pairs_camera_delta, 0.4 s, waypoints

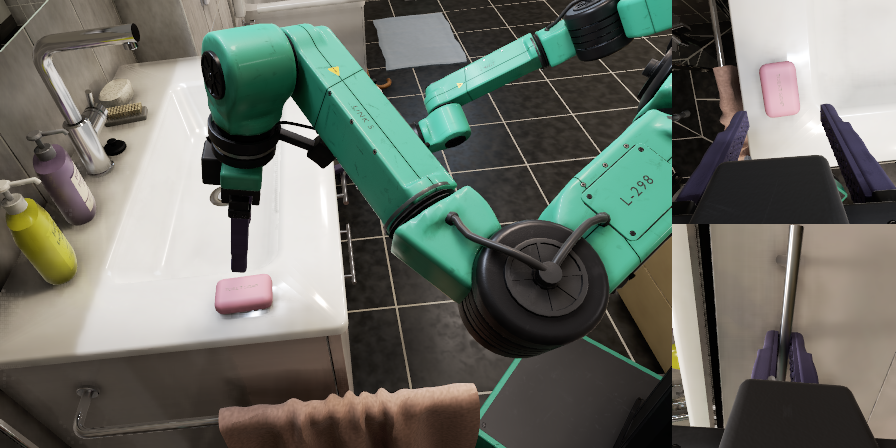R 10 -104 999, -90 35 26, 43 63 65, 10. L -115 17 601, -16 67 72, -6 -74 67, 66. Camera 785, -9 -70 -70

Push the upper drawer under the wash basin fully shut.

R: position x=-8 y=-1 z=-1 rotation rx=+0.2 ry=+0.1 rz=+0.3 grip=-10 | L: position x=+1 y=+0 z=-1 rotation rx=+0.1 ry=+0.1 rz=+0.0
